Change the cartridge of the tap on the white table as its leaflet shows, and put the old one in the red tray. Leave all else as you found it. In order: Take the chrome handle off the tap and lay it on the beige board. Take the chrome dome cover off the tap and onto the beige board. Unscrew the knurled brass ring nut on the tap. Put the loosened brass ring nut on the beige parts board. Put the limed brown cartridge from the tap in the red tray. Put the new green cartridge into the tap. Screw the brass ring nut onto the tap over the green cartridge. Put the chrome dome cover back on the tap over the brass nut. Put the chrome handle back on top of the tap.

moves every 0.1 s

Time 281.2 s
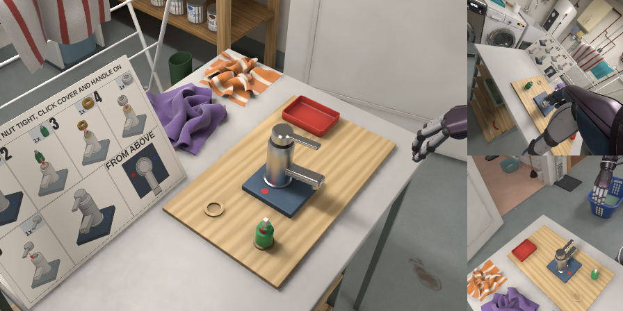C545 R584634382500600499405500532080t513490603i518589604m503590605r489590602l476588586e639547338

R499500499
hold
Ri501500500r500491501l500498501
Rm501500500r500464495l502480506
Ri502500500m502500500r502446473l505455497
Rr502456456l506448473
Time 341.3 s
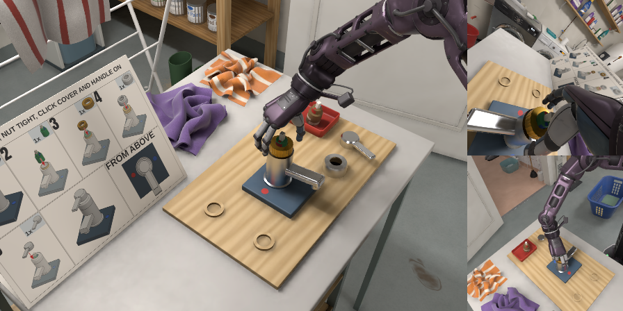C545 R523670429500600500409500458069t513496604i520578606m505578606r492534556l482533550e575580404

R501499498
hold
Rt500511500i500489500m500489500
Rt500513500
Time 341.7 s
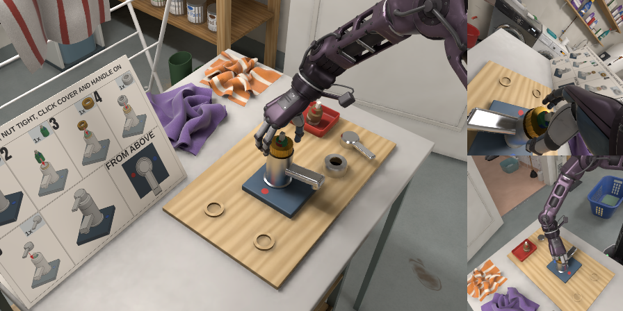C545 R523670429500600500409500458060t513503604i520576606m505576606r492534556l482533550e575580404

Rt500512500i500489500m500488500
Rt500511500i500489500m500489500
Rt500507500i499498500m500497499r500500499
Rt501519497i499493499m500492497r500500497l500500498
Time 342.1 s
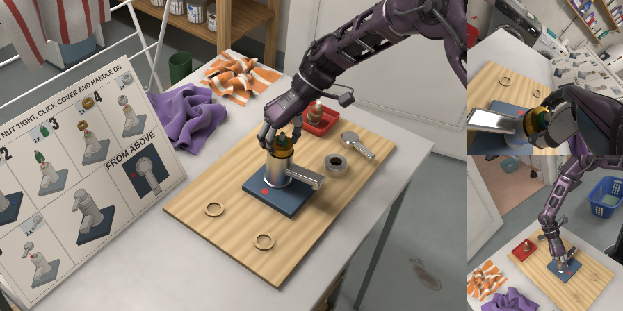C545 R523670429500600500409500458043t513510605i520566606m505566606r492534555l482533550e575580404

Rt502531492i498489497m500487495
Rt502531491i499488497
R500499499500506500500t502533490i498484496m500483495r500500498l501500498
R500499499500517500500r500500498
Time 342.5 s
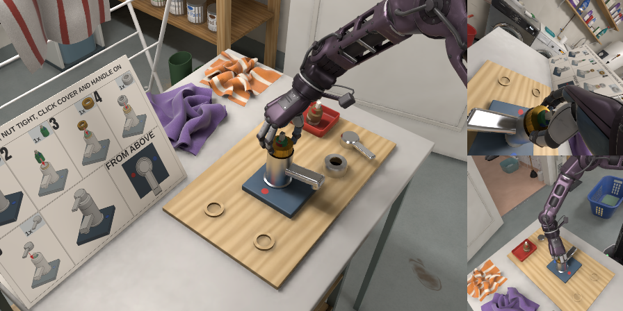C545 R523670429500600500407500463040t513513604i521565605m505566605r492534552l483533547e575580404

R500498498500525500500r500500498l501500498
R500499499500529500500i498484497r499500498l500500498
R500499499500530500500
R500498499500530500500r500500498l500500498
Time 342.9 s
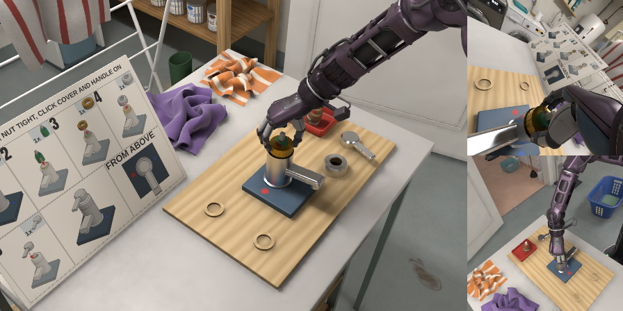C545 R523670429500600499400500501040t510513604i521565605m505566605r492534550l482533545e580576404

R500499499500529500500
R500499500500529500500
R501499500500530500500t509533491m499482495r500501499l500501499
R501499500501531500500
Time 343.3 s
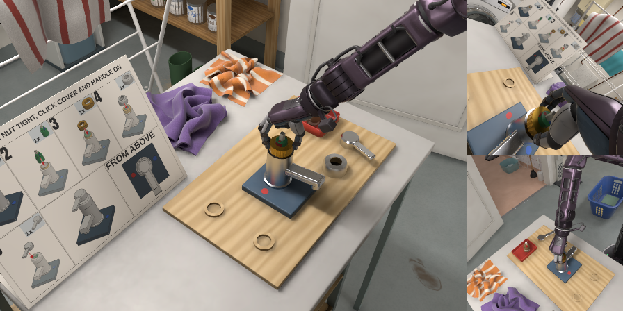C545 R523670429500600499408500539039t506513604i522564605m506566606r492534549l482533544e588576406

R501499500501527500500t513532490m499481494r499501499
R501499500501519500500
R501500499500493500500t517532491r500501499l500501499e493494497
Rt518533490i495485497r500501499
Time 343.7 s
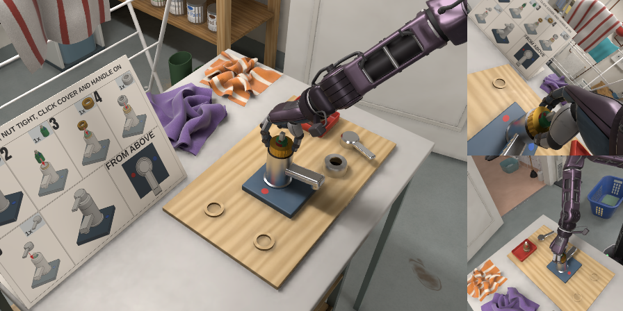C545 R524670429499600499412500548040t507513604i522564605m506567606r492535548l482534543e594581409

hold
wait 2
R501499499t509519496i498491498m499489497
R501498499t501502500i500499500m500499500
Rt500498500i500502500m500502500
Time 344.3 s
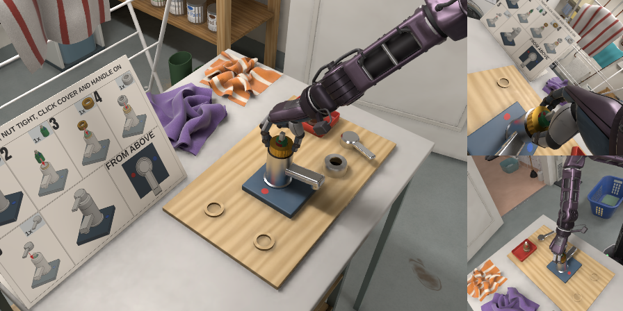C545 R524670429500600499411500545041t509512604i522565605m505567606r492536547l482535543e592578408

R500496499t500496500i500504500m500504500
R500492499t501490500i499509500m500508500r500500501l500500501
R501487499t503482499i499519499m500517499r500500503l500499503
R503481500500499500500t503487500i498513500m500511500r500499503l500498505
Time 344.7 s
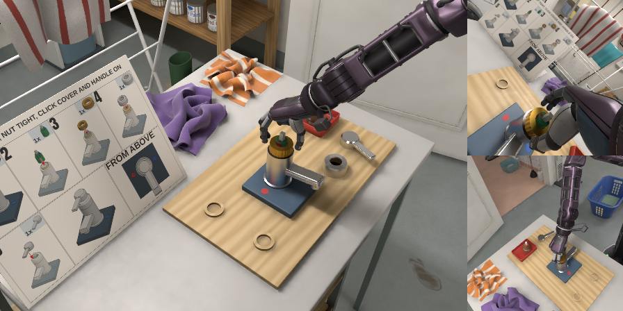C545 R524668429499600499411500546054t509506604i522572606m505573606r492535548l482535543e591576406

R505477501t502494500i499506500r500499505
R510477502500498500500t501500500i499499500r500500503l500500503
R516482504m500499500r500500503l500500502
R523490507500498500500t501501500
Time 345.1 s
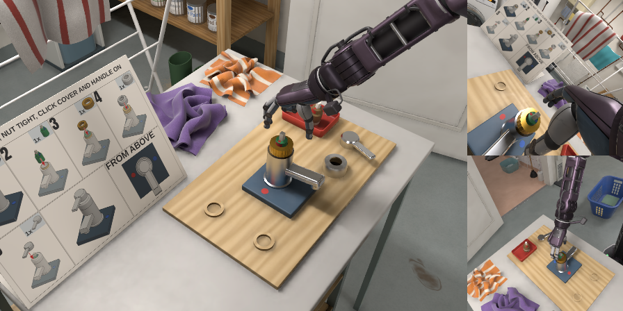C545 R527659430499600499410500544073t512496604i520581605m505582606r492535553l482533548e590566401

R529498509500497499500r500500502l501500501
R535507512501496499500l501500501
R539516513501497500500r500500501
R541526514500497500500r500499501l500500501
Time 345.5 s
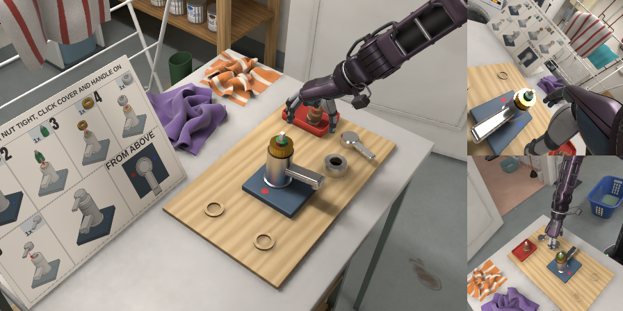C545 R540661435499600500408500540072t513497604i520581605m505582606r492535554l482533549e599567402

R539533513500496499500
R533538511500496499500
R526540507500496499500
R518538505500497500500
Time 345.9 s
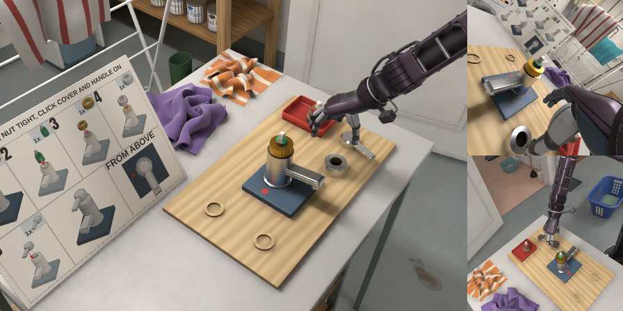C545 R554676440500600499406500535072t513497604i520581605m505582606r492534555l482533550e609579408

R511533503501497500500
R504526500
R501519499
R500510499
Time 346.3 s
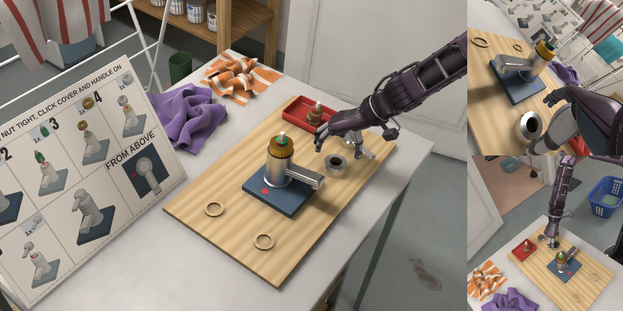C545 R557686441500600499405500533072t513497604i520581605m505582606r492534555l482533550e613589411

hold
hold
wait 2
R499499499
hold
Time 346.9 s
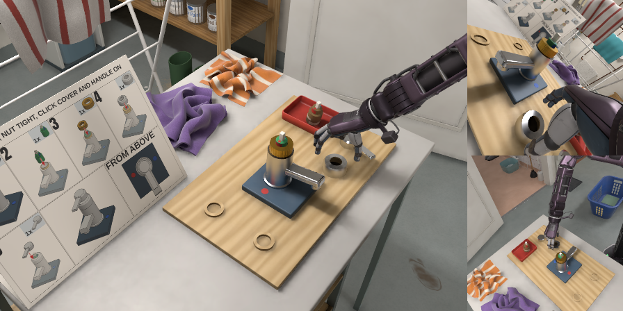C545 R557688441500600500406500533072t513497604i520581605m505582606r492534555l482533550e613590411

R499500499
hold
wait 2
R500504498
R501510497
